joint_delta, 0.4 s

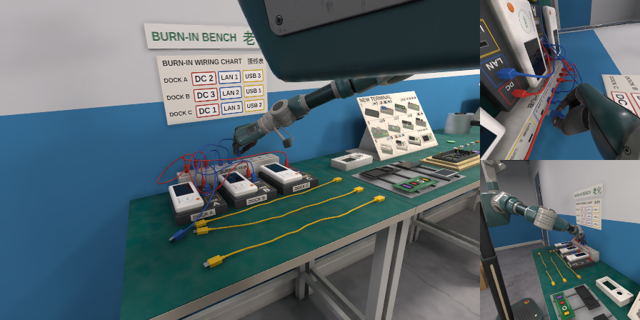R joints 38 68 -62 85 127 -16 -118, 602 -344 114, 70 -17 -70, 29 95 6, 3, tips 16 35 124, 15 60 126, 6 45 64, -10 42 57, -22 42 52. Torso joints 776. Base. Camera -6 211 345, 70 -64 -31, -69 -72 -7

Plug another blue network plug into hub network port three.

R553506419512468539528497t501509498i501491497m500500500r500500500l501499500 T499 B500500500
